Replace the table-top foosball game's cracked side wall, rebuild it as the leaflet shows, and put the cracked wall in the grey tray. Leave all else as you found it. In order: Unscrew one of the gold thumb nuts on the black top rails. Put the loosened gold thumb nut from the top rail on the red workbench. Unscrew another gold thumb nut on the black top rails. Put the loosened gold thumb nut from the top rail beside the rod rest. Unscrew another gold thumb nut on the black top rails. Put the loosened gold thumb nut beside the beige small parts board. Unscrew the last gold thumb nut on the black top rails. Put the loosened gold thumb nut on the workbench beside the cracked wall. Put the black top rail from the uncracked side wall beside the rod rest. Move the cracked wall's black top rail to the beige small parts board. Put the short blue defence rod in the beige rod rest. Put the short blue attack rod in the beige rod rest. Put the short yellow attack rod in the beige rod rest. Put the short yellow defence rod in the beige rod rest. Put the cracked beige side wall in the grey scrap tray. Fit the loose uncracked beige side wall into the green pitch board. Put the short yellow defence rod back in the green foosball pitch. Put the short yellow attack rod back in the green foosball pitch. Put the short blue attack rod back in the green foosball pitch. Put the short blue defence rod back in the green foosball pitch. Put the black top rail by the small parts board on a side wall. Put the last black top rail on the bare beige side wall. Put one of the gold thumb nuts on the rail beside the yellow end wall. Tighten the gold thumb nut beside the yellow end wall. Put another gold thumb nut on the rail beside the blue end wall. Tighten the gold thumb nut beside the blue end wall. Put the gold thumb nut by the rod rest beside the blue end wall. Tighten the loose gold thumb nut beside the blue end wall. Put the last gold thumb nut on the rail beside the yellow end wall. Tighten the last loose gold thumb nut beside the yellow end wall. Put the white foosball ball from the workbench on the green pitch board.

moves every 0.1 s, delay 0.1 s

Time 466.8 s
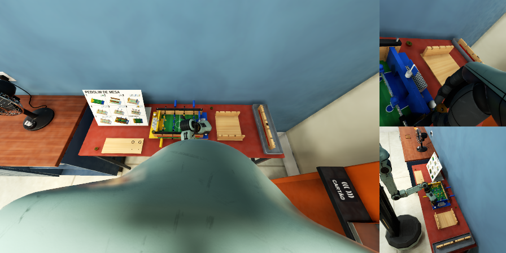C562 R525711347498600497596503528017t520538648i531571649m508576650r487552567e502666250 E510562

R499500499499518500500
R500500500499505500500t503508498i499495498
R500500499t504510497
Rt504512497i499495498m499492497
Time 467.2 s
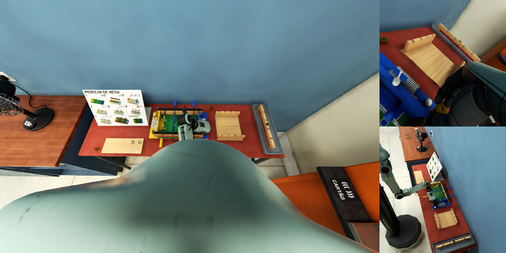C562 R525711347498600497599502513017t518537648i531571649m508575650r487552567e502666255 E510562

R499500499500505500500t504513497i498494499
R499500499500519500500t504512497i498494498
R500500499499525500500t503507498i499496499m500495498
R500500499499515501500t501501500i500499500m500499500
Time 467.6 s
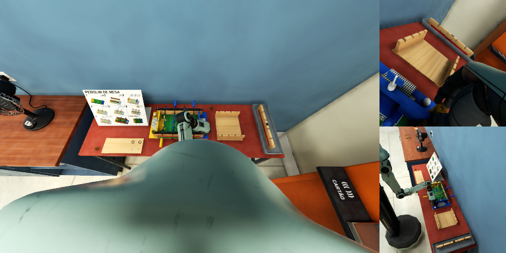C562 R524711346498600498600502490016t517538648i532571650m508576650r487552567e501665261 E510562

R499500498t501499500i500501500m501500500
Rt501499500
Rt501499499i500501499m500500499
Rt500499500i499501499m500500499
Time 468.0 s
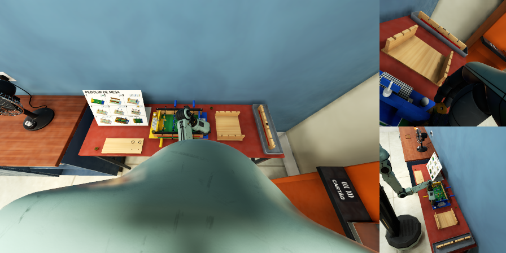C562 R524711346497600497599503487021t519536648i533574650m508577650r487552567e501665263 E510562

Rt500496500i499503499m499504499
R500500499500500500500t500491501i499510500m500508500r500498505
Rt501492501i499512500r500499506
Rr500499506
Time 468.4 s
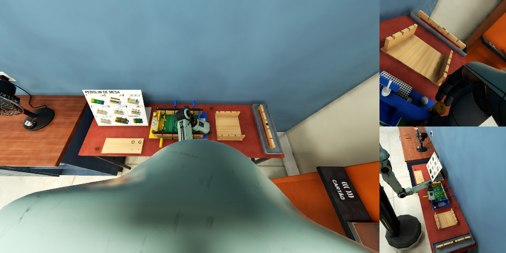C562 R524711346497600497599503486036t519529648i531583649m508584650r487551571e501665263 E510562

Ri499503500r500499506
Ri500499500r500498505
R499500501r500498505
hold
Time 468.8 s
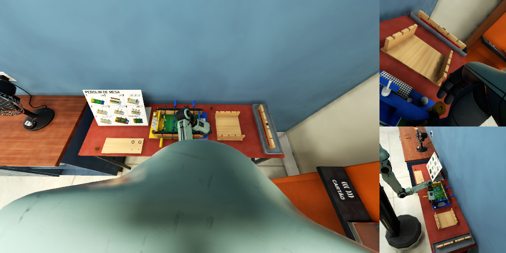C562 R524711346497600497599503487040t519527649i531586649m508585650r487549578e501665263 E510562

R500500500
hold
hold
R500500500500481500500
R500500500500463500500
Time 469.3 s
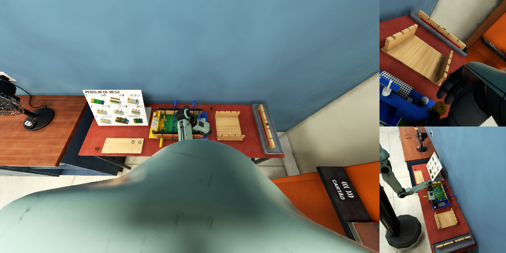C562 R525711346497600497600503498039t519527649i531586649m508585650r487548579e501665259 E510562

R501500498500459500500
R501500498501461500500
R500500499501463500500
R500500500501467500500
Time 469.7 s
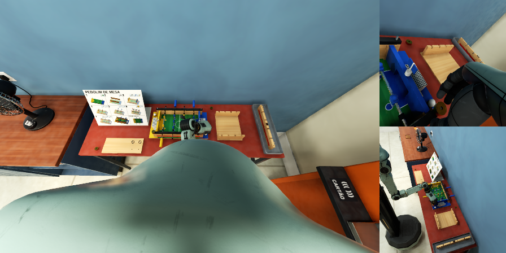C562 R526711348499600495584503555039t519527649i531586649m508585650r487548579e503666243 E510562

R501500500501470500500
R501500499501472500500
R501499499501473500500
R501499500501473500500
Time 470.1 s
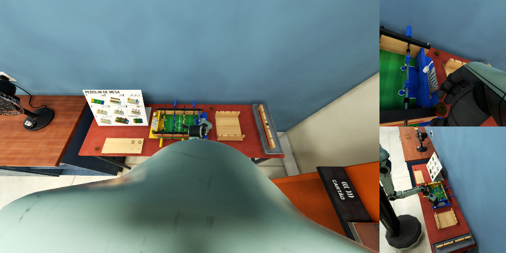C562 R526711349501600495557504582039t519527649i531586649m508585650r487548579e502666237 E510562

R501500500501474501500
R501500500501474501500
R501500499500474500500
R500500500500474500500
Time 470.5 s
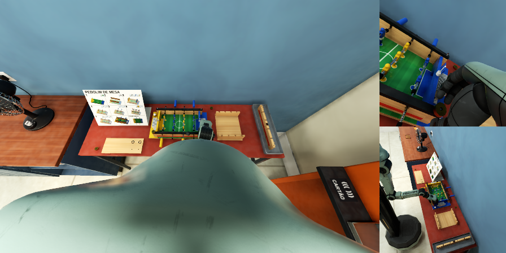C562 R526711350502600497519503598039t519527649i531586649m508585650r487548579e500666235 E510562

R500500500500474500500
R501499500500473500500
R501500500500471500500
R501500500500469501500
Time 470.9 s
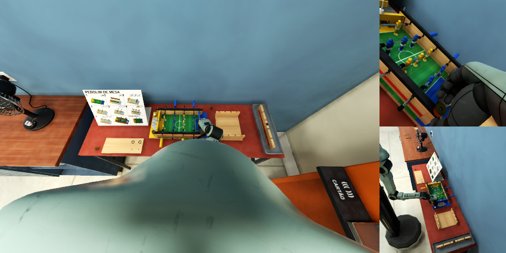C562 R525711351504600499472503596039t519527649i531586649m508585650r487548579e502666243 E510562

R501500500499466501500
R501500501499462500500
R501500501499459500500t500502500m500498500
R500500501499455500500t500506500i500496500m500495500
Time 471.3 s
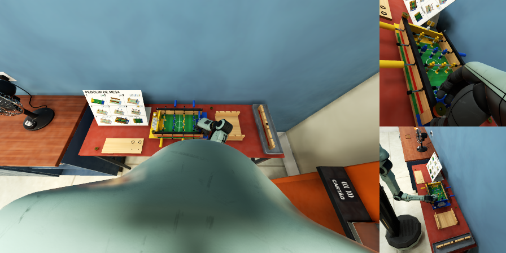C562 R523711352505600501425503566039t519527649i531586649m508585650r487548579e510665258 E510562

R500500500499457500500t500509500i500492500m500492500
R500499500498475500500t500511500i500490500m500490500
R500499500498497500500t500504500i500490500m500495500
R499500499499522500500t500498500i500496500m500495500
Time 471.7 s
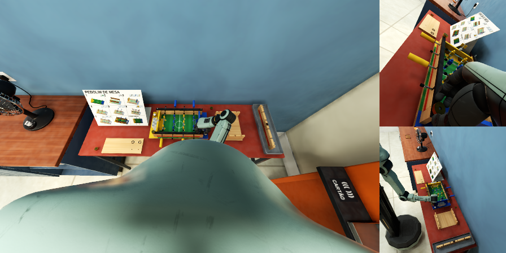C562 R522711351504600502406503533021t519536649i531576650m508576650r487548579e515663268 E510562

R499500499500540500500t500501499m500499500
R499500499500544500500t501508498i499500499m500497499r500500499
R499500500500542500500t501513497i499497499m500496498r500500496
R499500500501539500500t502516496i498494498m499493497
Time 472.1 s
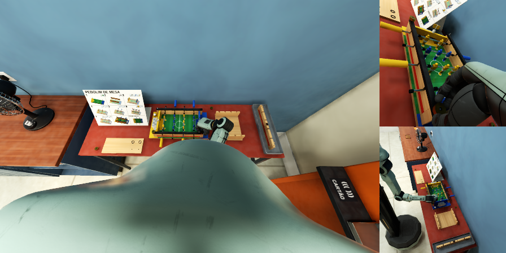C562 R524711352504600499436503577020t518536648i531575649m508574650r487548579e509666257 E510562

R499500500501535499500r500500496
R499500500500533499500t505516496i499495499r500500497
R498500500501531500500t507515496m500495498r500500497
R499500500501529499500r500500497
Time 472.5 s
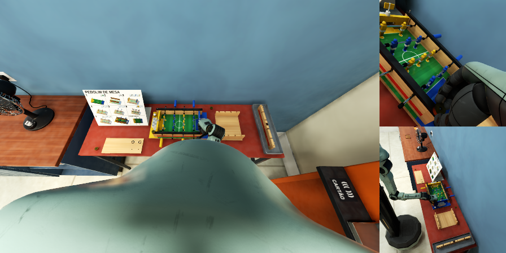C562 R525711351503600497483504599016t516538648i531573649m507573649r487549574e502666243 E510562

R500500501500527499500r500501497
R500500501501527499500
R500501501501527499500t508514496m500493497r500501497
R499501501500527500500
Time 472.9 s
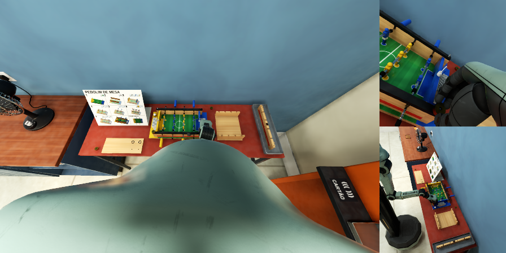C562 R526711350502600496529503596016t515538648i531574650m508573649r487550570e500666235 E510562

R498500501500527500500
R498500501500527499500t511513497i499494498r500502498
R498501502500528499500
R498501502500530500500t514513497i498493498m500496499
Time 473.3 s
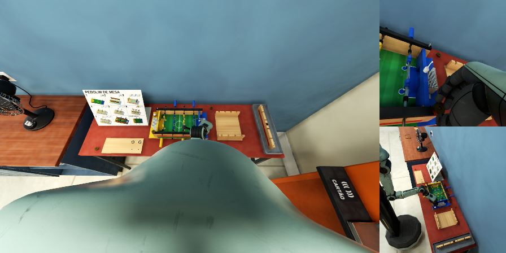C562 R526711349500600496565503576016t513538648i531574650m508572648r487551567e502666237 E510562

R499500502500531500500
R500501501499533500500
R500501501499537500500
R500500502499538500500
